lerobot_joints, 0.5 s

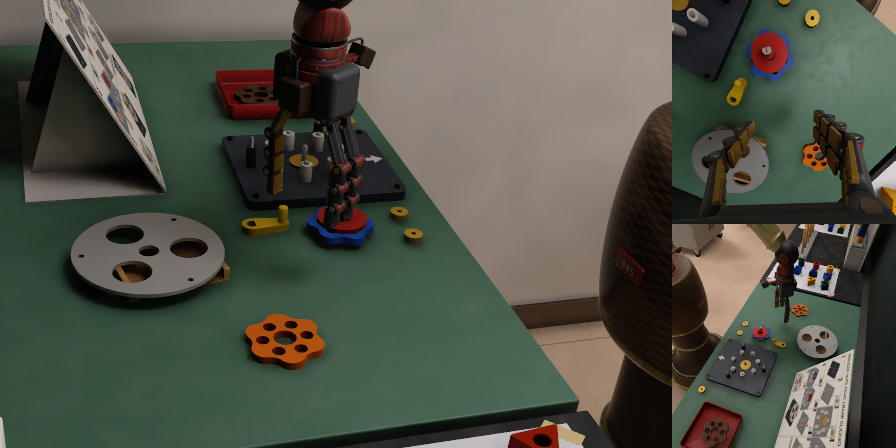R joints 3 28 29 75 0 48 -36, 685 -35 111, 0 -1 -100, -54 84 0, 90. Torso joints 255. Camera 1029 952 693, -31 -80 -51, -95 31 9
{"j1.pos": 3.0, "j2.pos": 27.5, "j3.pos": 28.5, "j4.pos": 75.4, "j5.pos": -0.3, "j6.pos": 48.2, "j7.pos": -35.7, "grip.pos": 68, "t1.pos": 255.0}

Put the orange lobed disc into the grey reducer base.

{"j1.pos": -6.2, "j2.pos": 32.5, "j3.pos": 26.8, "j4.pos": 70.3, "j5.pos": 0.2, "j6.pos": 50.1, "j7.pos": -34.4, "grip.pos": 68, "t1.pos": 255.0}
